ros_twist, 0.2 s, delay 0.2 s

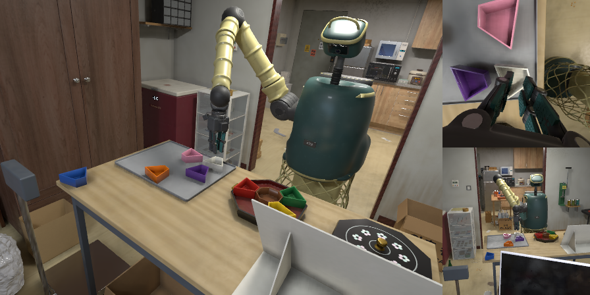R 556 -293 101, 0 2 -100, -96 29 1, 22. Camera 1378 352 565, -73 -55 -40, -63 77 9

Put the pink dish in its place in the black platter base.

twist: {linear: {x: 0.004, y: -0.194, z: -0.004}, angular: {x: 0.01, y: 0.01, z: 0.18}}
gripper: {position: 0.022}
